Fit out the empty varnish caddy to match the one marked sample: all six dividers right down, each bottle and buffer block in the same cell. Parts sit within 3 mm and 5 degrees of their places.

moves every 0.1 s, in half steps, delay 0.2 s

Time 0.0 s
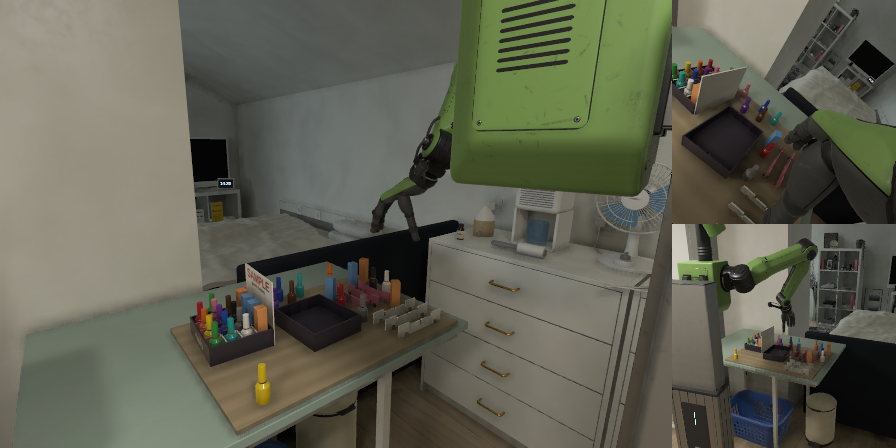C513 R536553464500600500428500570096t515488623i521606624m504606625r487607622e586441466

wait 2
Ri501500500r500489501
Ri502500500m501500500r500458494
Rm502500500r502436467
Rr503448447
Ri501500500r502476456
Rr501496478
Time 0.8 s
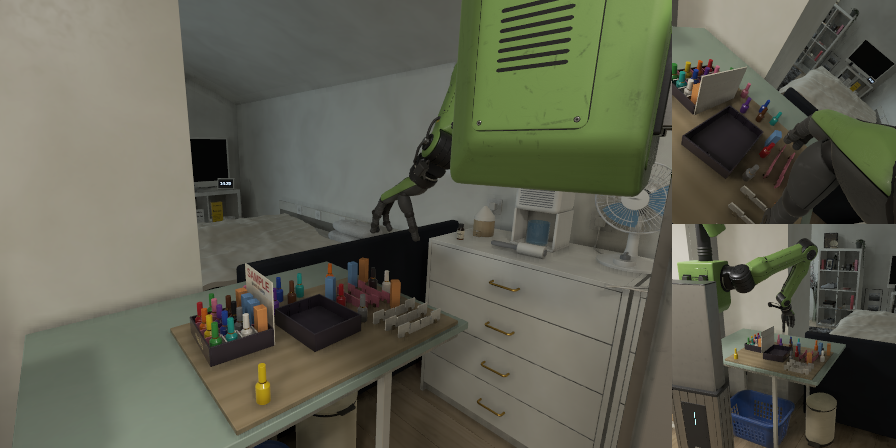C513 R536553464500600500428500570096t515488623i523605624m505606625r488552604e586441466

Rr500499493
Rr500500495
B500500505
B500500519
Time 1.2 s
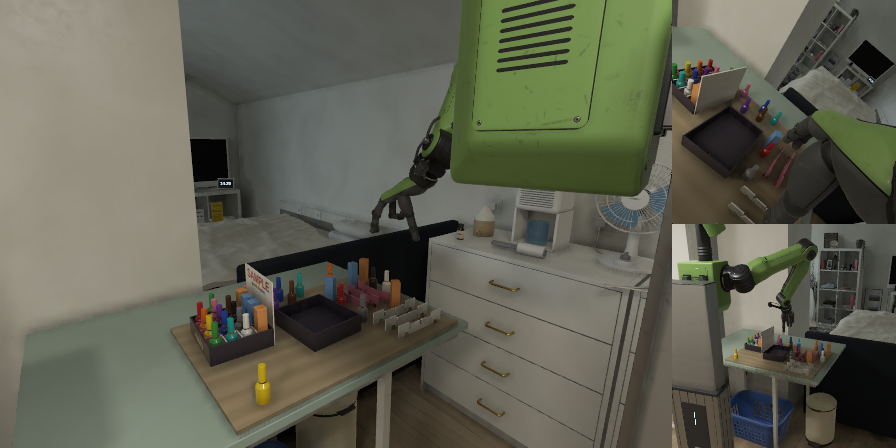C513 R536553464500600500428500570096t515488623i524605624m506606625r490540569e586441466

R498500500 B500500536
B500500551
R494500499 B500500560
B500500563
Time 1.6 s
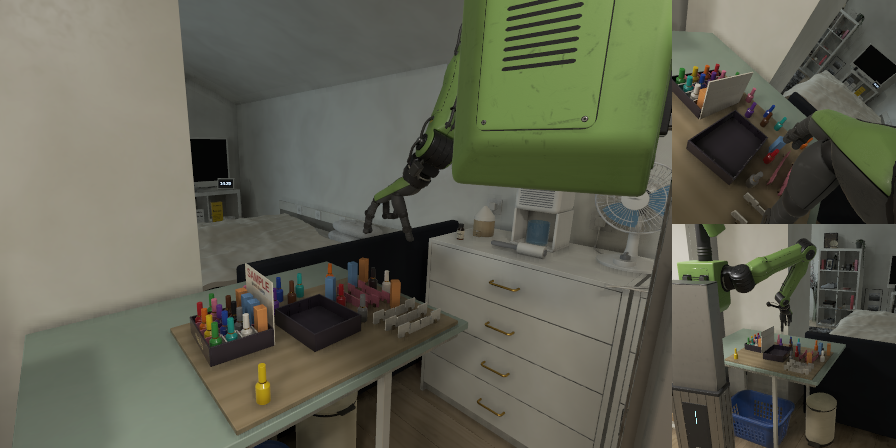C513 R525553461500600500422500562096t515488623i524605624m506606625r490540567e574441467

B500500560
B500500551
B500500538
B500500521
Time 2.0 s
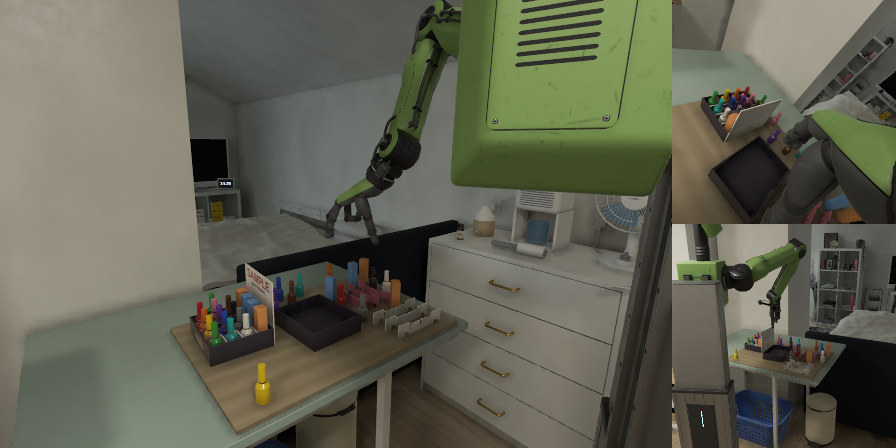C513 R503553452501600500412500547096t515488623i524605624m506606625r490540567e551440467

hold
R504500500
hold
hold
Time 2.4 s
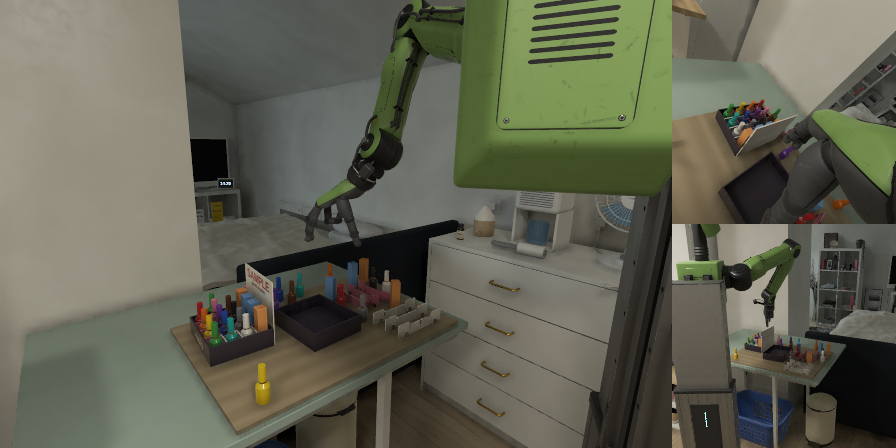C513 R499553450501600500410500544096t515488623i524605624m506606625r490540567e546441466

hold
hold
R510500505500500502500t500508501i500489501m500492500
R521502514499502506500t500512501i500485501m500488500
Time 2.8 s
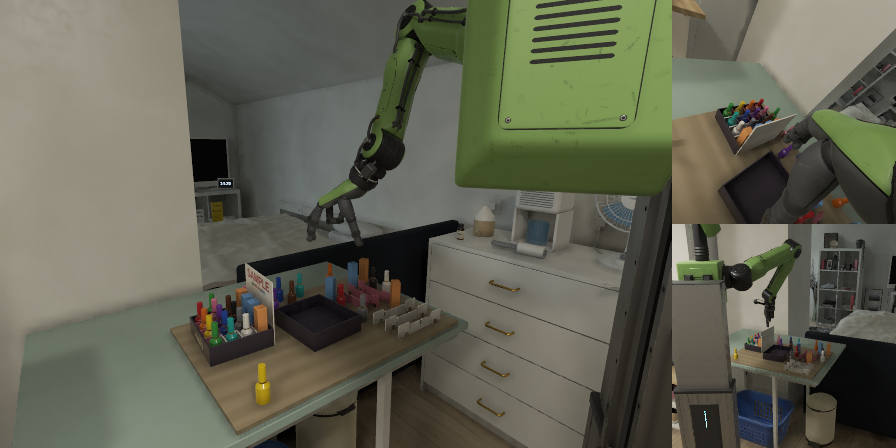C513 R500553450500600500410500544096t515488623i524605624m506606625r490540567e547441466

R528502527501504510500t500512501i500486500m500488500
R529504537503506512500t500512500i500489500m500488500
R531514553507512511500t500513500i500488500m500488500
R534526565509516509500t500513500i500487500m500488500
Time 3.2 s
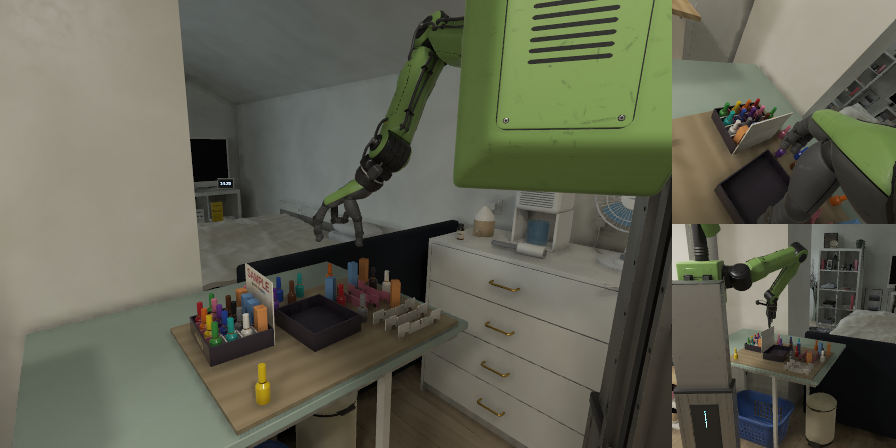C513 R504553454495600501411495546077t515500624i524590625m506594625r490540567e568450472

R547544562508518503500t500512500i500488500m500488500
R562560554504520496500t500511500i500488500m501488500
R571566540501520492500t500510500i500489500m501488500
R574568529499518492500t500509500i500495500m500489500
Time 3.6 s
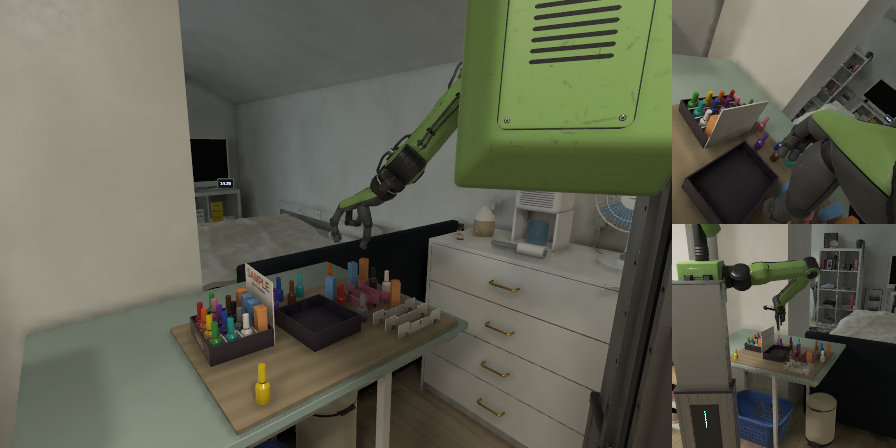C513 R513561467491599507418489556048t515515624i524575625m506579625r490540567e592469470

R574568521497516490500t500508500i500496500m500495500
R577568513495516490500t500503500m500496500
R580568507493516491500t500504500
R580568501491516493500t500505499i500496499m500495499r500500499
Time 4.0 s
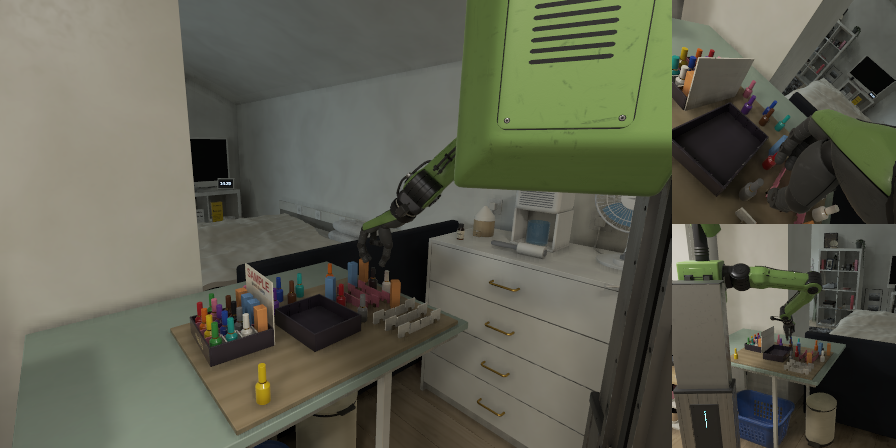C513 R532578474500600505426496568027t515526624i524566626m506568625r490540567e605482464

R579568495488514495500t500502500i500500499m500499500
R575568491488514499500i500501500
R559564489490514505500
R543556488489512509500
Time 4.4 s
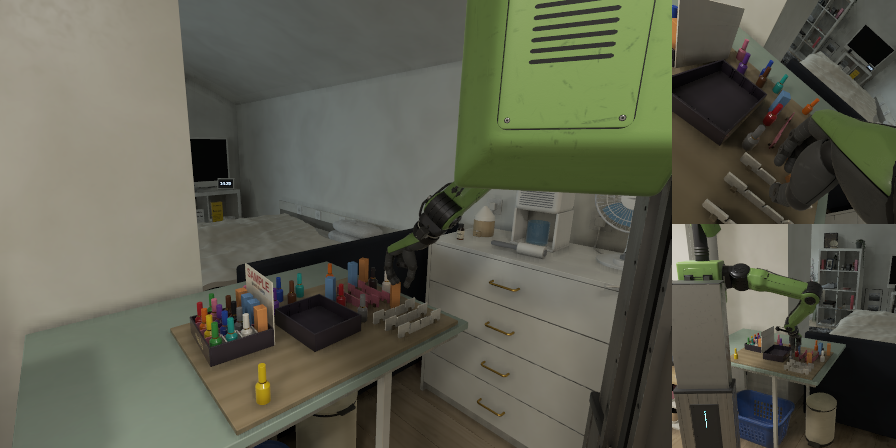C513 R549594473503600496435505576022t515528624i524565625m507565625r490540566e617492454

R525542490493508509500
R511528493495506508500
R502514496
hold
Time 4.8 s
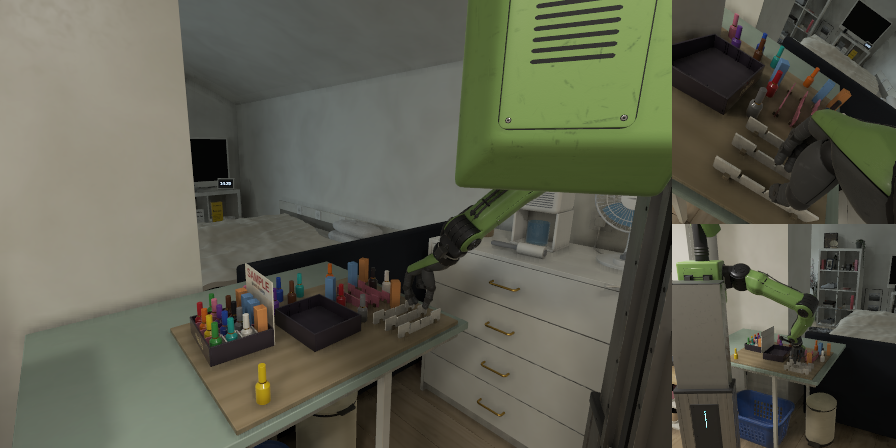C513 R556603471497600491439505579023t515528624i524566625m507566625r490540566e624502443

hold
hold
R504512502502500502500t500502500i500499500m500499500
R506526505t501506499i500497500m500497499r500500499
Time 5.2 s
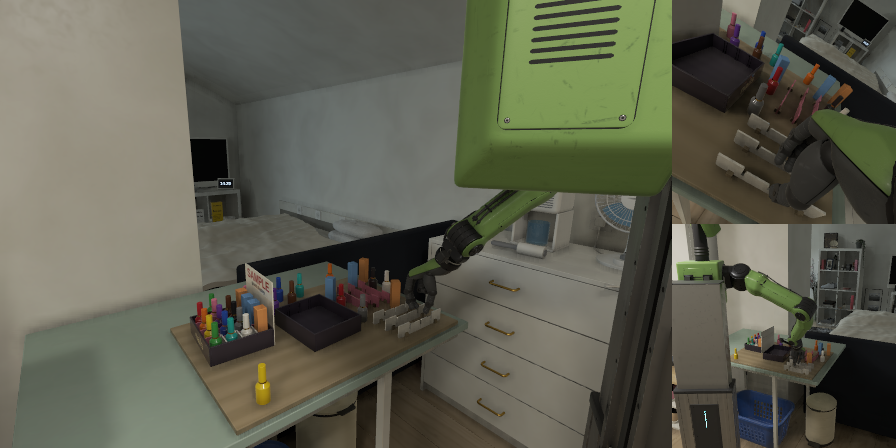C513 R556604470496599490440505580023t515528624i524566625m507566625r490540566e624503443

R504532502504502504500t500501500i500499500m500499500r500500501
R500532500504500504500t500505499i500497499m500497499r500500499
R498526500504500504500t499500500i500498500m500499500r500500501
R500520500t500503500i500498500r500500499
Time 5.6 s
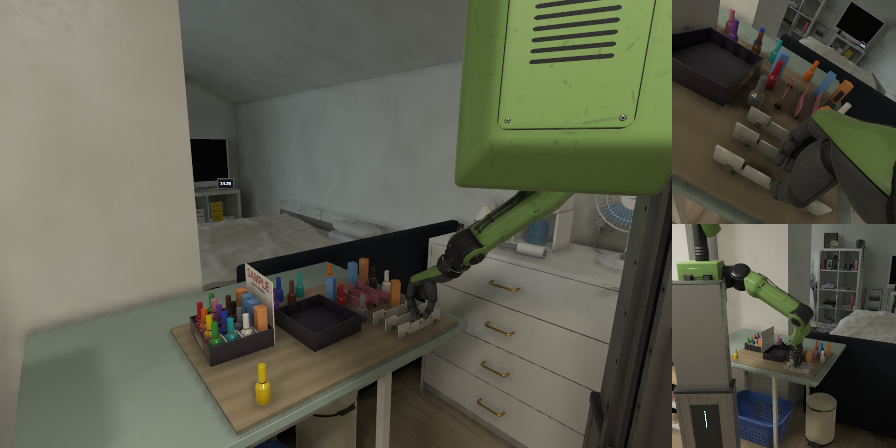C513 R556610471493599493440502580018t515531624i524564625m507564625r490540566e625511436

R500514500t500501501m500498501r500500501
R500508500t500503500i500496500m500496500
R500504500t500504500i500496500m500495500
Rt500505500i500496500m500495500
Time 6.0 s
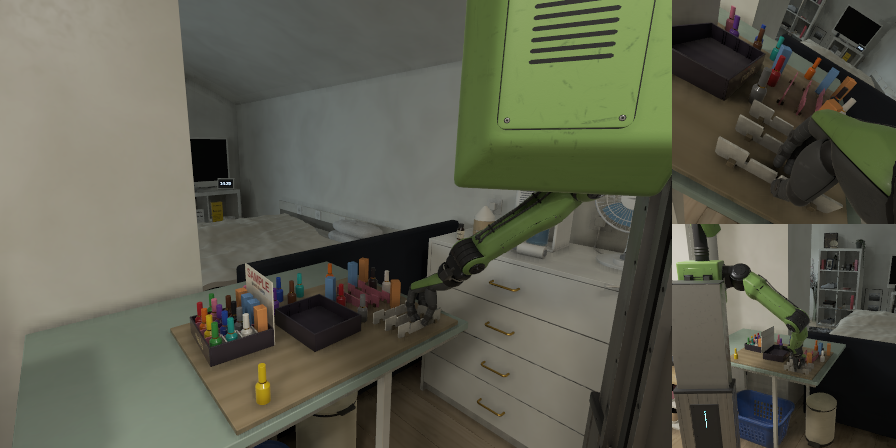C513 R556614471492599494440500580013t515534624i524562625m507561625r490540566e624515432

Ri500495500m500495500
Rt500502500i500495500m500495500
Rt500499500i500495500m500495500
Ri500495500m500496500
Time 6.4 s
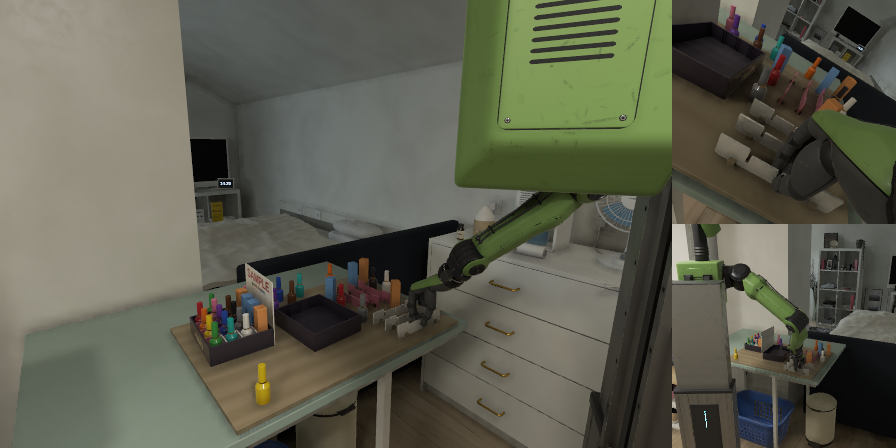C513 R557614471492599494440500580003t515537625i524556625m507555625r490540566e624516432

Rt500504499i500499499m500499499
Rt501510497i499498498m499499498r500500498
R500498500t501514496i499498498m499498498r500500497
R498490500500500498500t501510497
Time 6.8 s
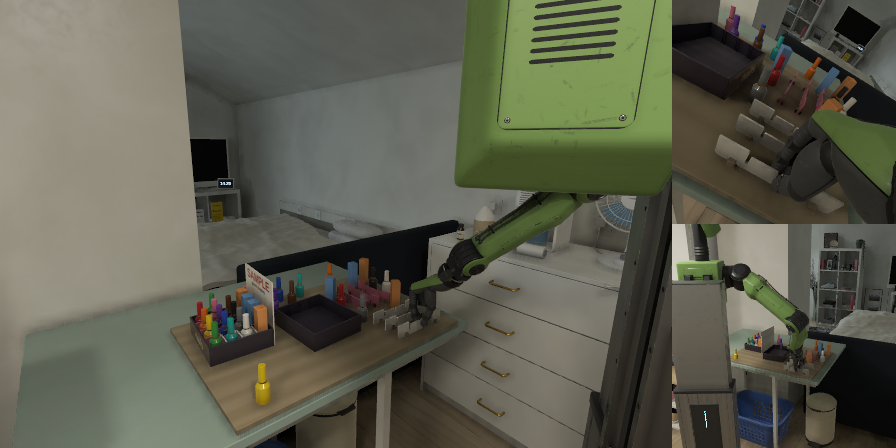C513 R557614471492599494440500580000t515538624i524553625m506553625r490540565e624515432

R498480502500502496500t501507498r500500497
R498470502499506494500t501506498i499497499r500500497
R496462502497510494500t500505498
R489450507499516494500r500500497
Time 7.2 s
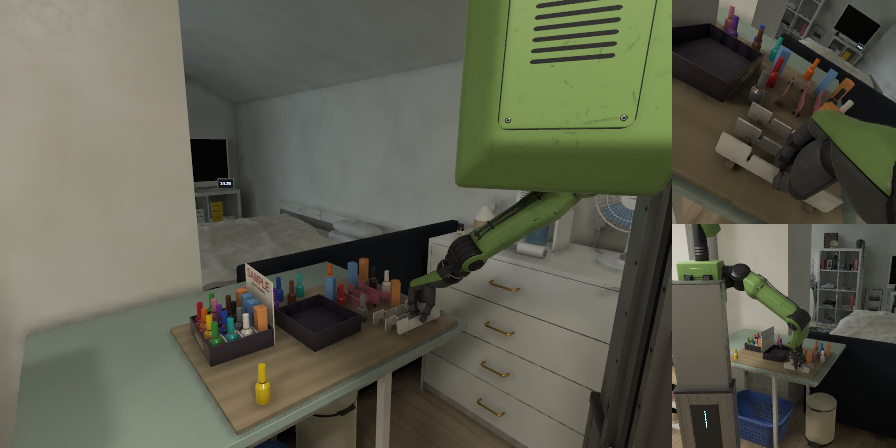C513 R556610471494600493442502582000t515539624i524554625m506553625r490540562e625511436

R487440513499522494500i499497499m500498499
R491442513500528496500r500501498
R501452508500532496500i500498500
R514466503500534498500t500505499r500501499
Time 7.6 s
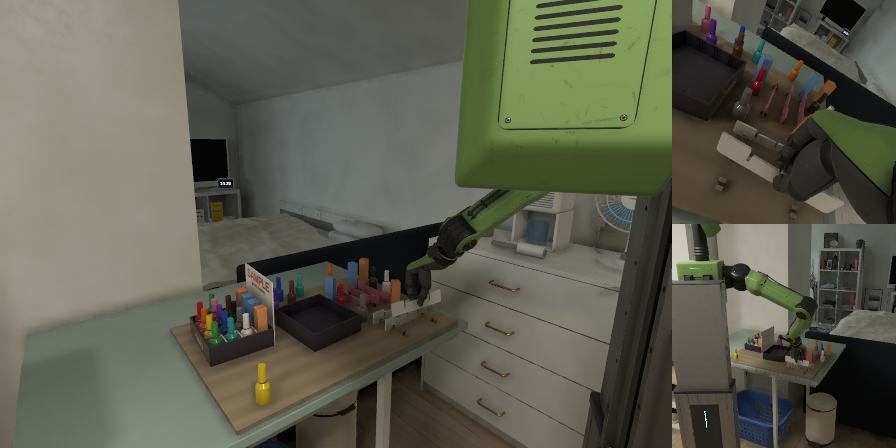C513 R554597474497600493459505591000t515539624i523554625m506553625r490541559e621499447

R524476500500534498500
R532484499502534500500
R534490499502536502500i499498499
R534494497502536504500
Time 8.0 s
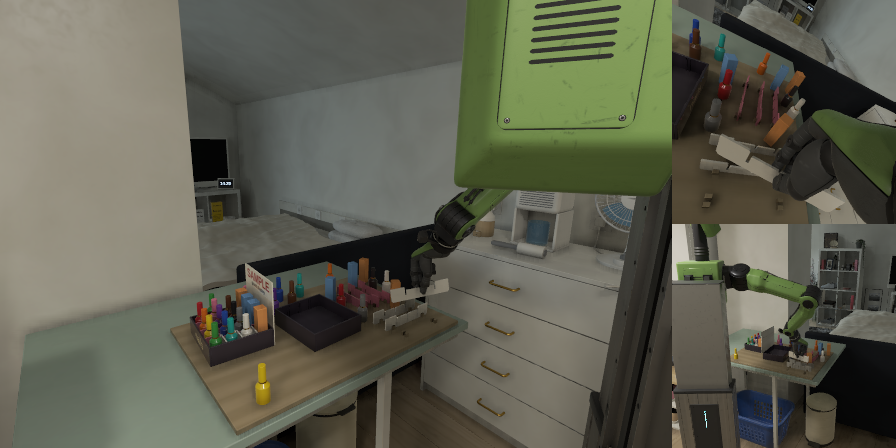C513 R558592474496600495481505598000t515539624i524554625m506553625r490542558e617490454

R534494497502534504500
R534494499504534504500
R532494499503532506500
R528496498503528508500
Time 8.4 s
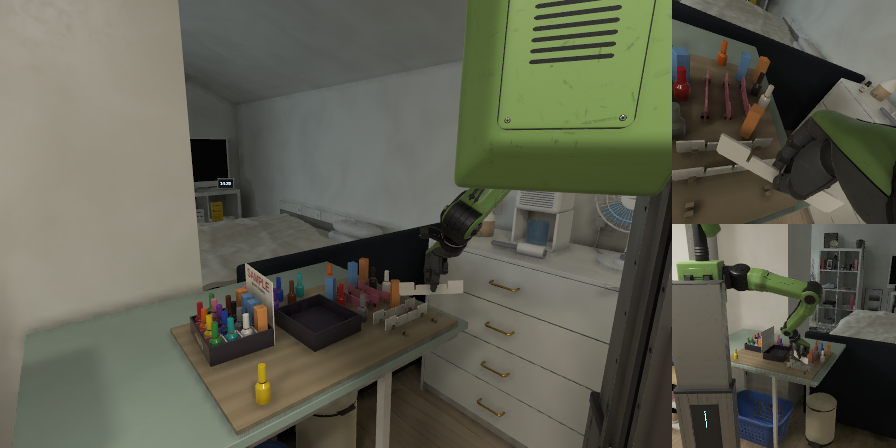C513 R565591474491600498508502600000t515539624i523554625m506553625r490542558e616487456

R522498498503524506500
R516498497504518504500
R512498499502510502500
R506498499500504502500
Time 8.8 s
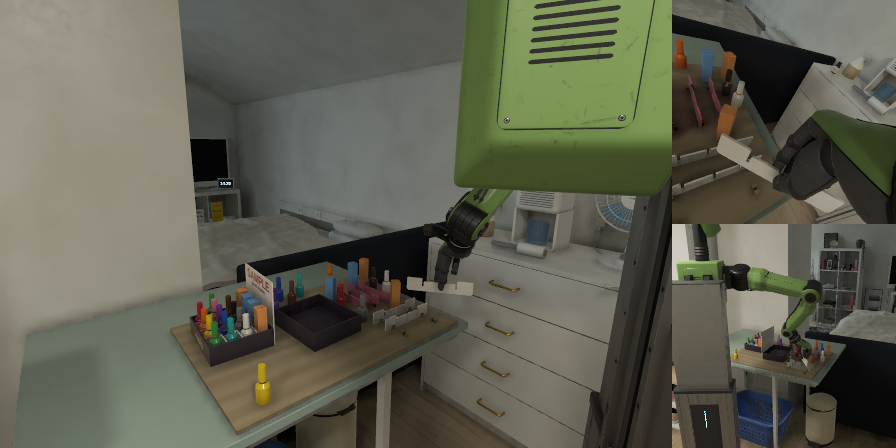C513 R570590474486599503526501596000t515539624i523554625m506553625r490542558e616486456

R500500498500502500500
hold
hold
B500500501
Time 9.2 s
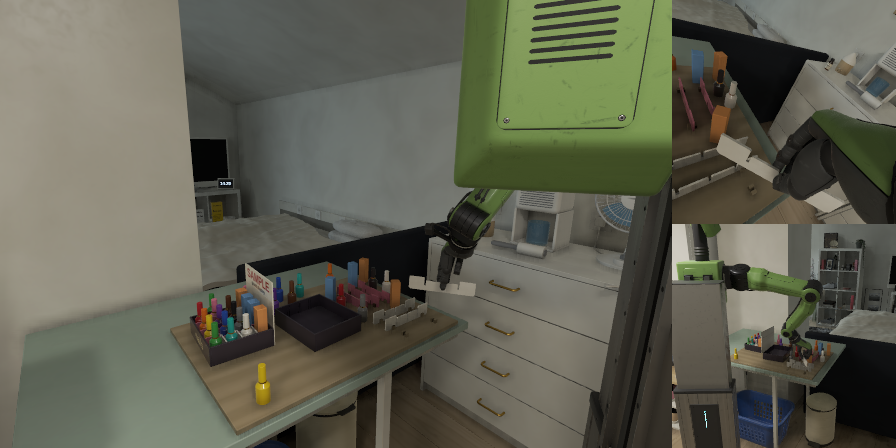C513 R571590474486599503528501596000t515539624i523554625m506553625r490542558e617486456

B500500505
B500500514
B500500525
B500500535
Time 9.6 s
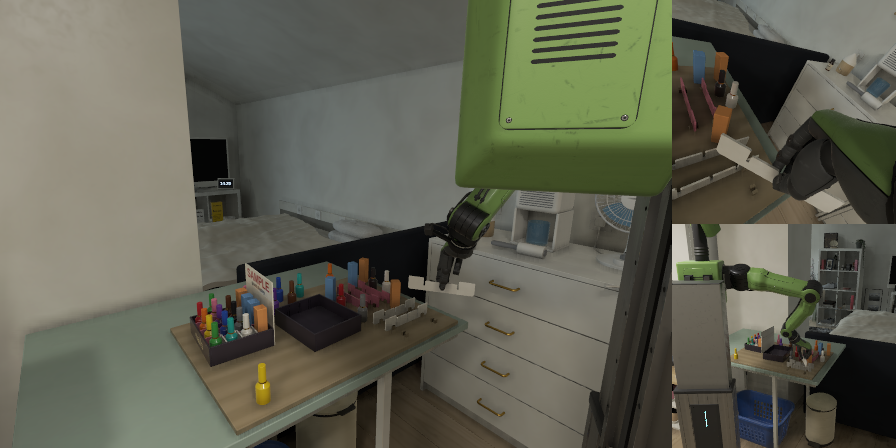C513 R567590474486599503526501597000t515539624i523554625m506553625r490542558e615486457

R498498500 B500500544
B500500552
R498500500 B500500559
B500500565
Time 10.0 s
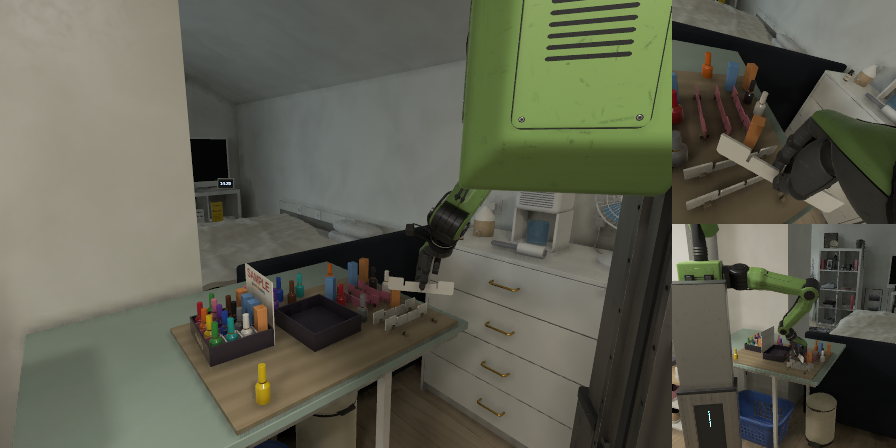C513 R551590474486599501514501599000t515539624i523554625m506553625r490542558e599485463

B500500571
R498500498500500500500 B500500575
B500500577
B500500578
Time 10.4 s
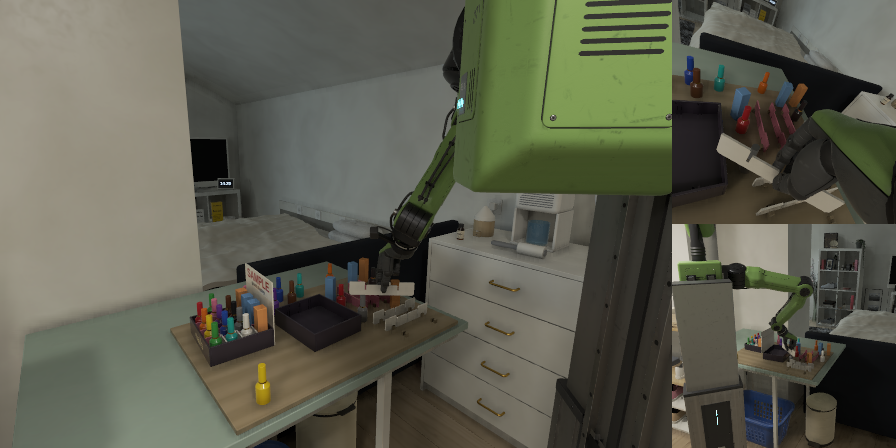C513 R523590468486599498492501600000t515539624i523554625m506553625r490542558e573486467

B500500579
B500500578
B500500576
B500500572
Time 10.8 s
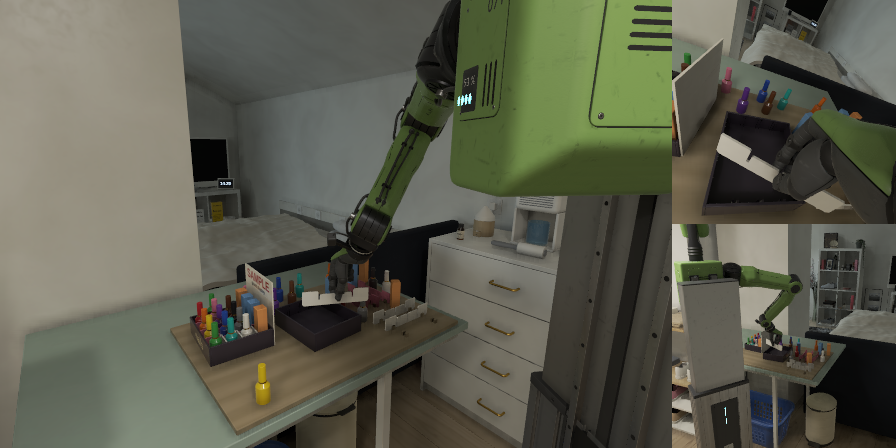C513 R495590455487599495469501595000t515539624i523554625m506553625r490542558e544486466

B500500567
R500498500 B500500560
B500500553
B500500545
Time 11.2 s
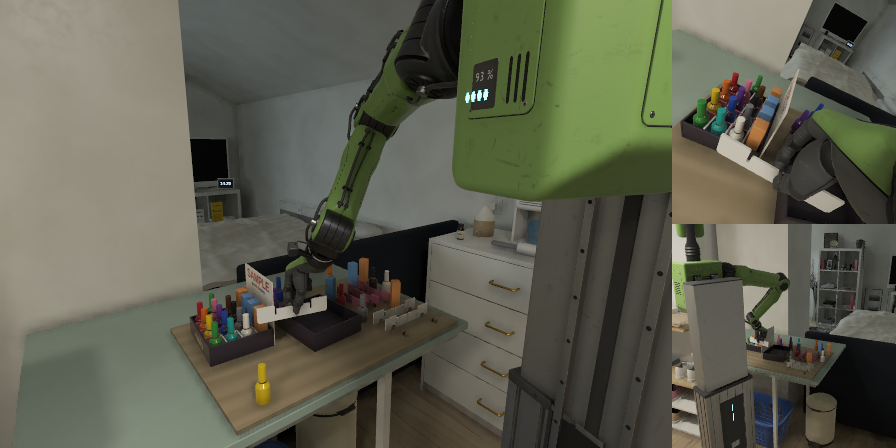C513 R473590438488599492450501586000t515539624i523554625m506553625r490542558e518486459

B500500537
R502500500 B500500527
B500500517
R502500502 B500500507
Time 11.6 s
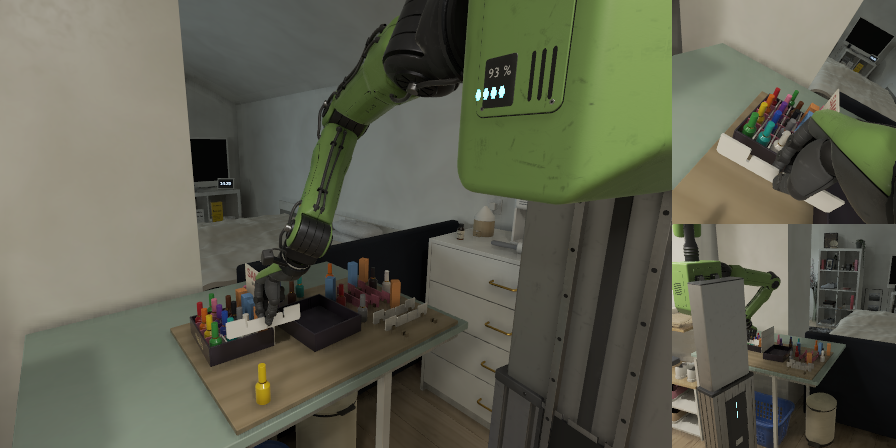C513 R462590426489599491439501580000t515539624i523554625m506553625r490542558e505486453

hold
hold
hold
hold
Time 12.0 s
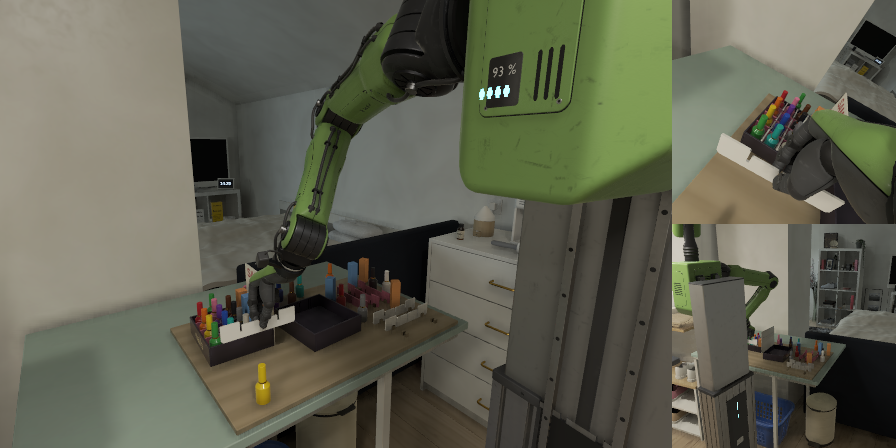C513 R462590426489599491439501579000t515539624i523554625m506553625r490542558e503486452

R496504496498494498500
R491512493494488495500
R487518493493480493500
R485520493491474491500
R483520490489470491500
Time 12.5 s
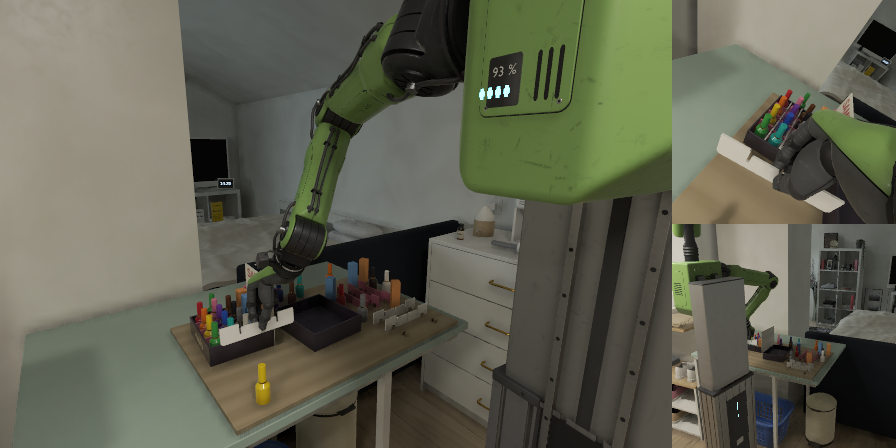C513 R460592425493599486432506573000t515539624i523554625m506553625r490542558e503485452

R483520488487468491500
R485518487487468491500
R489514487487468491500
R493512487485470493500
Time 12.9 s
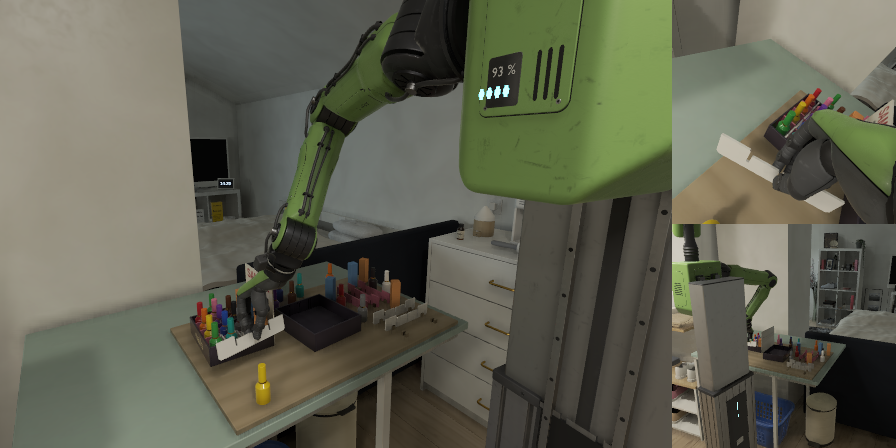C513 R458596422504598478420516557000t515539624i523554625m506553625r490542558e499484451

R497510490485470493500
R499506490484470495500
R503504490484470495500t499505498i500499499r500500501
R509500493482470494500
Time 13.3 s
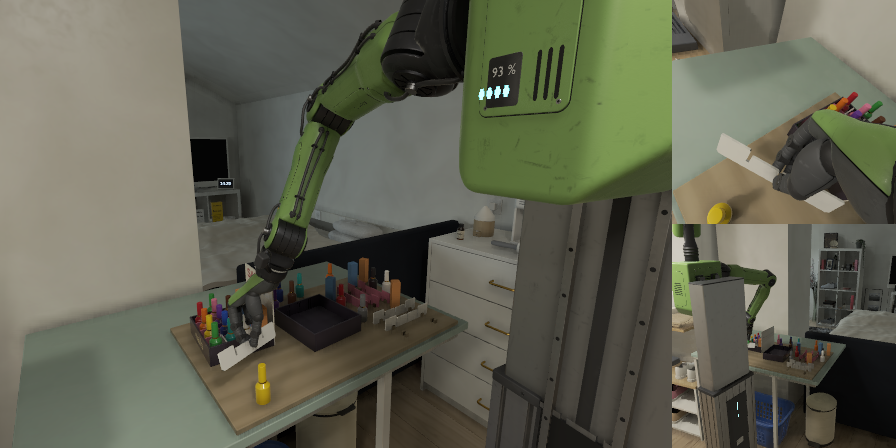C513 R457599420516594470410526534000t515539624i523554625m506553625r490542558e498483451

R513498493480470496500
R516496495480472498500
R524494496478472498500
R530492499478472498500
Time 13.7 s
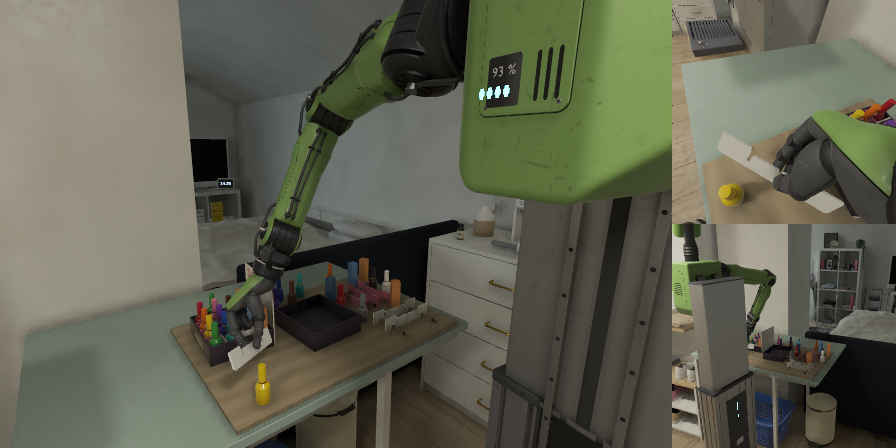C513 R460598417528588461406532506000t514539624i523554625m506554625r490542559e499484451

R536490501476474500500
R542488504474476502500
R548486506474478504500
R555486509473478508500
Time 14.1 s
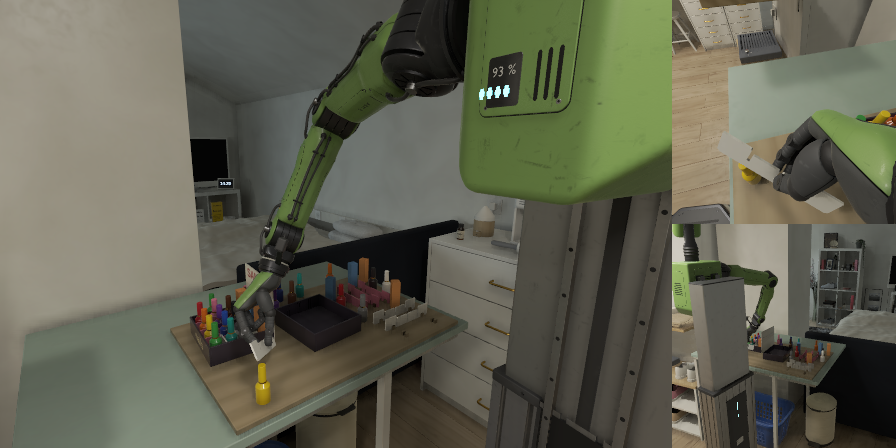C513 R467596417536581453407531483000t514539624i523554625m506554625r490542559e504486452

R561484513473478510500
R566482524475480514500
R567482534476482516500
R560482553484484521500
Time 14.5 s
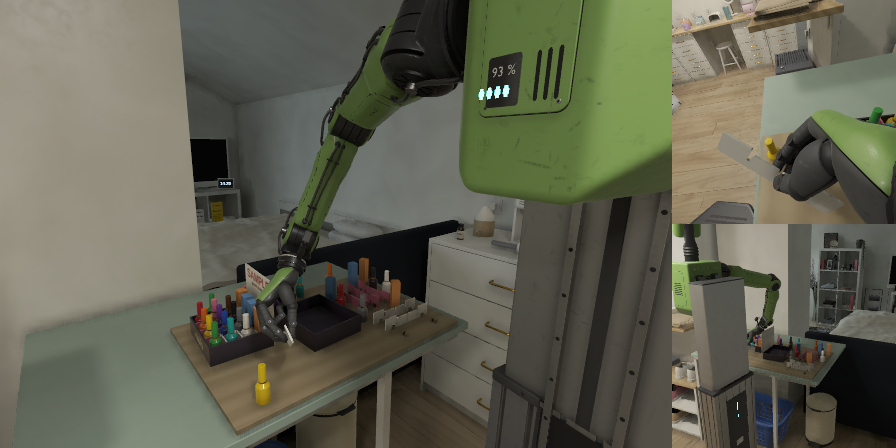C513 R479593420539573444409520463000t514539624i523554625m506554625r490542559e513490454

R546484570492482525500
R519488580504484528500
R491492583514486527500
R477496580522488524500
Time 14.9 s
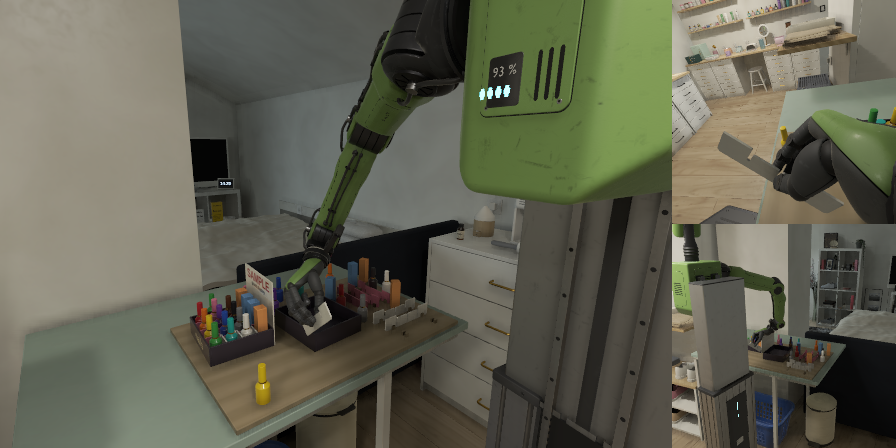C513 R491590433533575442413500450000t514539624i523554625m506554625r490542559e521494454

R475500576524490522500
R476504572526492522500
R478506566526494522500
R483512561528496521500
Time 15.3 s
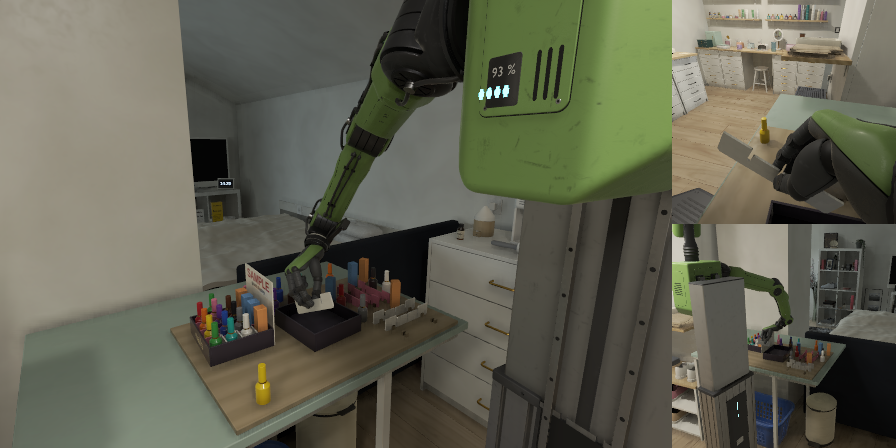C513 R485590453520590461419492441000t514539624i523554625m506554625r490542559e519495453

R489518555528496521500
R494524542524498520500
R498528526519500518500
R501524512513498513500
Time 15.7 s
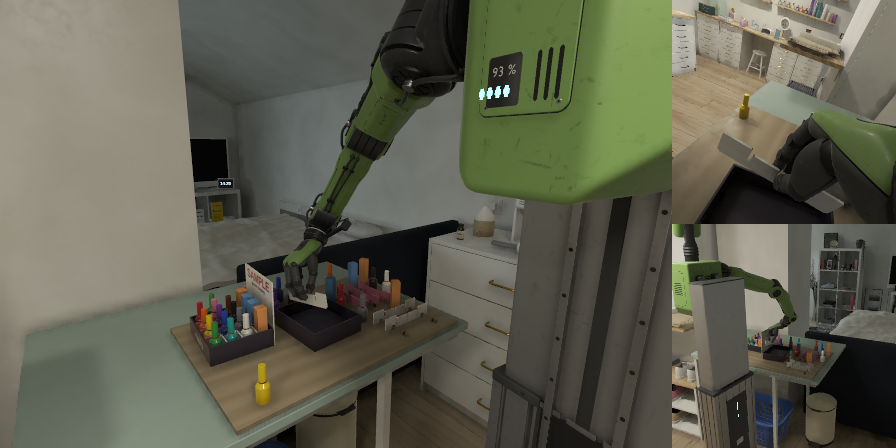C513 R481593465508597477422492438000t514539624i523554625m506554625r490542559e520497452

R502518502507498509500
R500510498504500504500
hold
hold
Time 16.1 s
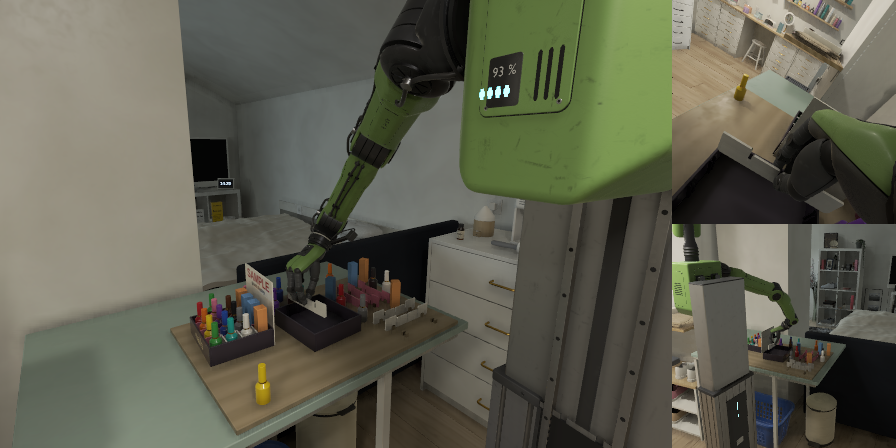C513 R481598468499599485424490436000t514539624i523554625m506554625r490542559e522500452

R500500500
Rt501504499m500497499
hold
R500502496500498502500
R503506492502496504500
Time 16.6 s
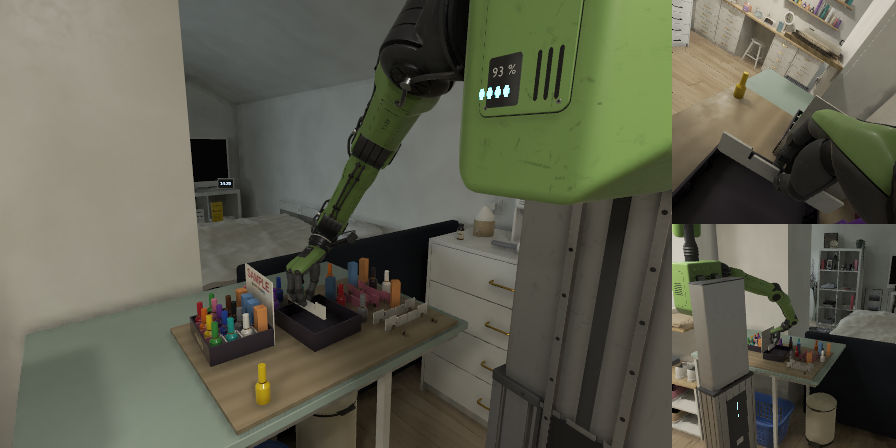C513 R481598468499599486423490436000t515539624i523554625m506553625r490542559e522501452

R505506492504494502500
hold
hold
hold
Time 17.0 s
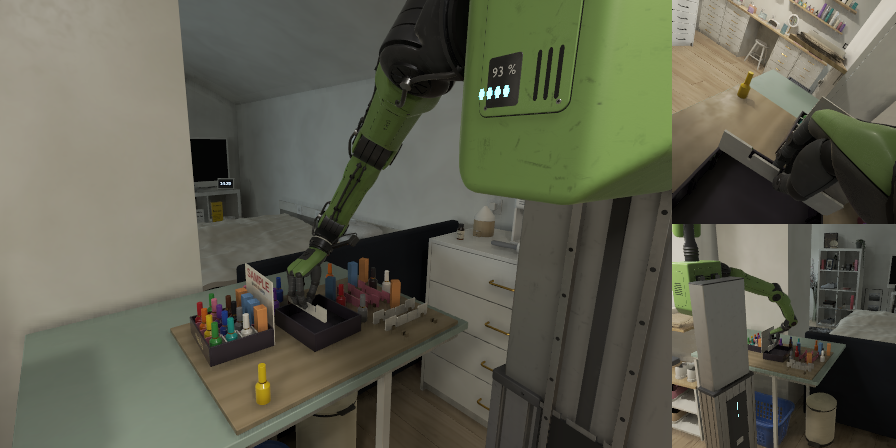C513 R482599467498599487426490434000t515539624i523554625m506553625r490542559e523500452

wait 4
R498498498500498502500
R498498498502496502500
R500498498502496500500
hold
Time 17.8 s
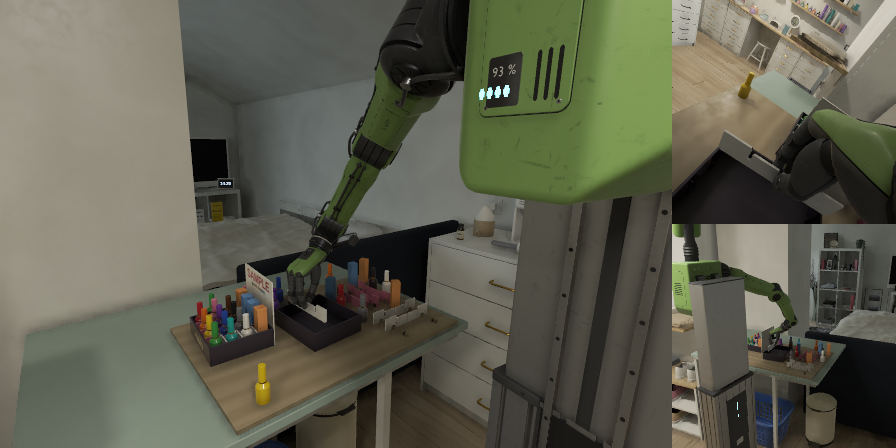C513 R481599467497599488427490432000t515539624i523554625m506553625r490542559e522500452

hold
R500502500
R500510500e500510500
R500522500e500522500
R500528500e500528500
